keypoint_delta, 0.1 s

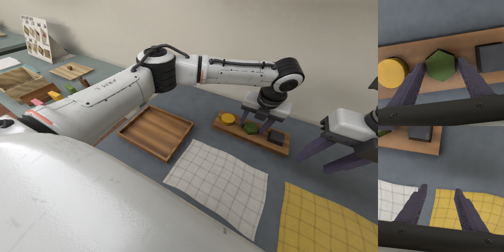R 342 330 147, 5 100 7, 87 0 -49, 55. L 258 406 337, 12 97 19, 86 0 -50, 68. Base. Camera 447, 0 76 65, 100 0 0

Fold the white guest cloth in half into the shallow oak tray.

R500500500 L501481498500500500500500500 B500500500
